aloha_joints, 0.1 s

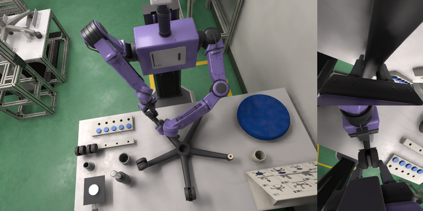R joints 161 14 24 134 -22 -46 22, 355 -155 177, -1 -1 -100, 60 -80 0, 50. L joints 69 5 89 70 -48 -90 -58, 400 -115 27, -46 -32 -83, 58 -81 -1, 36. Torso joints 655. Base. Camera 862 -68 1211, -45 -3 -89, 13 99 -9
[1.203, 0.089, 1.553, 1.228, -0.843, -1.567, -1.016, 0.39, 2.818, 0.251, 0.411, 2.340, -0.376, -0.797, 0.377, 0.53, 0.655, 0.000, 0.000, 0.000]

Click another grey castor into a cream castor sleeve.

[1.201, 0.098, 1.554, 1.236, -0.847, -1.557, -1.011, 0.00, 2.805, 0.241, 0.427, 2.327, -0.370, -0.791, 0.382, 0.42, 0.655, 0.000, 0.000, 0.000]
